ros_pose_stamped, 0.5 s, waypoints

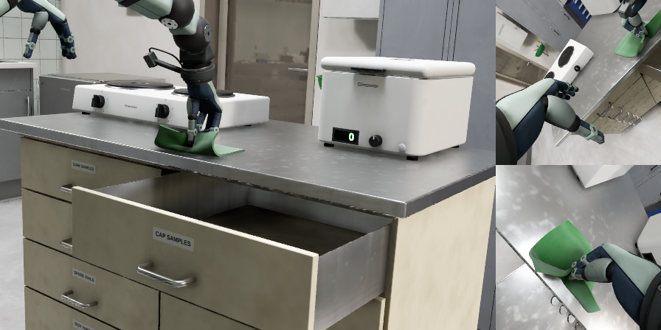R 597 -222 190, -35 -4 -93, 93 8 -36, 0, tips 13 35 106, 19 43 106, 2 41 106, -11 38 102. L 460 35 338, 0 0 -100, -100 0 0, 81, tips 13 10 103, 18 -89 104, 3 -89 105, -11 -90 102. Camera -291 -1030 388, 78 59 -20, 61 -79 5
right_pose: {position: {x: 0.5966, y: -0.2219, z: 0.1895}, orientation: {x: -0.663, y: -0.726, z: 0.136, w: 0.119}}
right_gripper: {position: 0.0000}
right_thumb: {thumb_x: 0.0128, thumb_y: 0.0347, thumb_z: 0.1057}
right_index: {index_x: 0.0187, index_y: 0.0430, index_z: 0.1058}
right_middle: {middle_x: 0.0025, middle_y: 0.0410, middle_z: 0.1064}
right_ring: {ring_x: -0.0108, ring_y: 0.0383, ring_z: 0.1017}
left_pose: {position: {x: 0.4598, y: 0.0349, z: 0.3378}, orientation: {x: 0.707, y: -0.707, z: -0.001, w: 0.000}}
left_gripper: {position: 0.0806}
left_thumb: {thumb_x: 0.0126, thumb_y: 0.0103, thumb_z: 0.1033}
left_index: {index_x: 0.0178, index_y: -0.0890, index_z: 0.1043}
left_middle: {middle_x: 0.0034, middle_y: -0.0895, middle_z: 0.1053}
left_ring: {ring_x: -0.0106, ring_y: -0.0901, ring_z: 0.1021}

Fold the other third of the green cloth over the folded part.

right_pose: {position: {x: 0.5989, y: -0.2209, z: 0.1897}, orientation: {x: -0.666, y: -0.720, z: 0.147, w: 0.131}}
right_thumb: {thumb_x: 0.0182, thumb_y: 0.0773, thumb_z: 0.0813}
right_index: {index_x: 0.0140, index_y: 0.0176, index_z: 0.0917}
right_middle: {middle_x: 0.0050, middle_y: 0.0276, middle_z: 0.0985}
right_ring: {ring_x: -0.0108, ring_y: 0.0385, ring_z: 0.1021}
left_pose: {position: {x: 0.4598, y: 0.0350, z: 0.3378}, orientation: {x: 0.707, y: -0.707, z: -0.002, w: 0.000}}
